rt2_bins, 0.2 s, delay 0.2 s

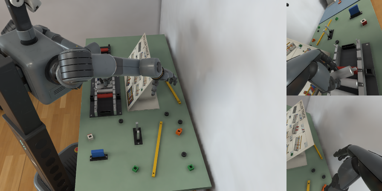R 409 -426 1093, 0 0 -100, 100 0 0, 96, tips 17 -13 122, 29 106 123, 6 107 125, -18 107 121. L 366 -36 885, 6 12 -99, 7 99 12, 9, tips 17 -29 123, 25 -63 125, 6 -45 63, -14 -43 57. Base. Camera -292 -928 1932, 52 46 -72, 67 -74 1

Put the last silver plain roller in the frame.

0 128 128 128 128 128 128 0 128 128 128 128 128 128 128 128 128 128 128 128 120 117 115 129 127 111 255 128 128 128 128 128 128 128 128 128 128 128 128 128 128 128
